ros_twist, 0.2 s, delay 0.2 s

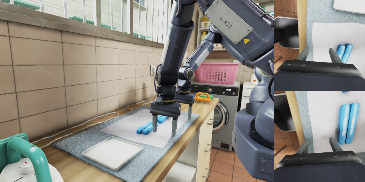R 419 -145 29, 2 0 -100, 100 0 2, 70. L 420 94 29, 2 0 -100, 100 1 2, 69. Base. Camera 187 697 305, 51 -84 -17, -86 -52 1

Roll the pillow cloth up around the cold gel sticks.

right_twist: {linear: {x: -0.001, y: -0.001, z: -0.022}, angular: {x: 0.00, y: 0.00, z: 0.00}}
right_gripper: {position: 0.058}
left_twist: {linear: {x: 0.001, y: 0.002, z: -0.017}, angular: {x: -0.01, y: -0.03, z: 0.00}}
left_gripper: {position: 0.058}
cmd_vel: {linear: {x: 0.000, y: 0.000}, angular: {z: 0.00}}
